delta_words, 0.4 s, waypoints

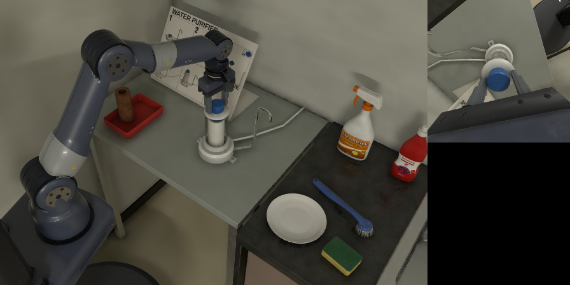R 14 897 1025, 1 100 1, -77 1 -64, 55. Camera 1109, 0 72 69, 100 -1 0

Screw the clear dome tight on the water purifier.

R right 0 cw 11 close 49
